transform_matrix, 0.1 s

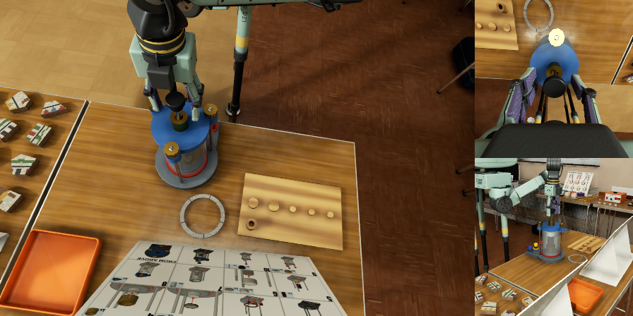R 584 27 1033, 0 0 -100, 1 -100 0, 63. Base. Camera 883 134 1457, -43 4 -90, -8 99 8
matrix: 1.000 0.006 0.001 0.584 0.006 -1.000 0.004 0.027 0.001 -0.003 -1.000 1.033; gripper: 0.063
base: 0.000 0.000 0.000

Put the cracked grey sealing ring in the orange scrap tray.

matrix: 1.000 0.005 0.000 0.584 0.005 -1.000 0.004 0.026 0.000 -0.004 -1.000 1.056; gripper: 0.066
